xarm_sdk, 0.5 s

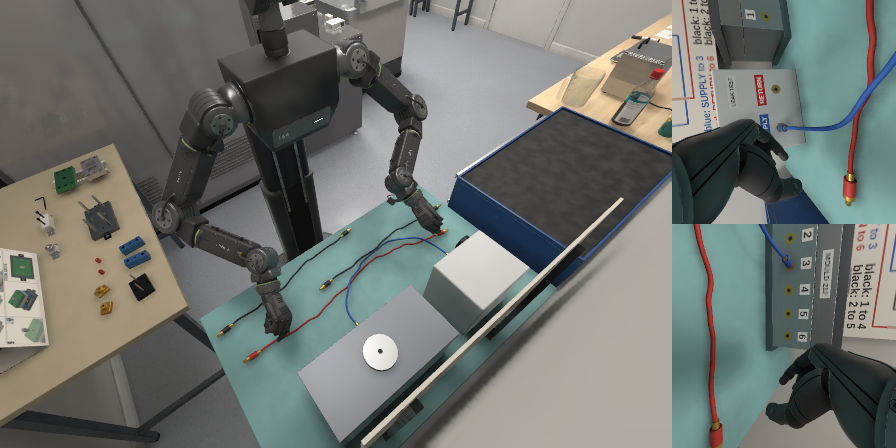R 472 -360 97, 26 -65 -71, 93 36 1, 15, tips 13 20 104, 13 59 105, 5 36 62, -8 34 56, -18 33 50. L 485 246 92, 39 62 -68, -85 53 0, 16, tips 13 -20 105, 12 -59 105, 5 -37 62, -8 -34 55, -18 -32 50. Base. Camera 824 -344 921, -53 32 -79, 58 81 -6
right.set_servo_cartesian([472.5, -360.1, 97.1, 179.3, 44.6, 110.3])
right.set_gripper_position(162)
right.move_thumb(12.6, 19.7, 104.4)
right.move_index(12.7, 59.0, 105.5)
right.move_middle(5.4, 36.3, 62.1)
right.move_ring(-8.1, 33.9, 55.8)
right.move_little(-17.5, 33.2, 50.1)
left.set_servo_cartesian([485.1, 246.3, 92.1, -179.9, 47.4, -121.8])
left.set_gripper_position(166)
left.move_thumb(12.5, -19.6, 104.8)
left.move_index(12.5, -59.3, 104.9)
left.move_middle(5.4, -36.6, 62.1)
left.move_ring(-8.4, -34.2, 55.0)
left.move_little(-18.2, -32.4, 49.6)
base.move(0.0, 0.0, 0.0)

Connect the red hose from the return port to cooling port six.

right.set_servo_cartesian([456.7, -396.0, 73.2, 179.7, 46.3, 89.3])
right.set_gripper_position(161)
right.move_thumb(12.5, 19.7, 104.4)
right.move_index(12.6, 58.7, 105.5)
right.move_middle(5.4, 36.2, 62.1)
right.move_little(-17.3, 33.2, 50.3)
left.set_servo_cartesian([473.2, 253.4, 73.2, -180.2, 47.7, -105.0])
left.move_thumb(12.5, -19.5, 104.8)
left.move_index(12.3, -59.4, 104.9)
left.move_ring(-8.4, -34.2, 55.2)
left.move_little(-18.0, -32.4, 49.6)
base.move(0.1, 0.0, 0.0)
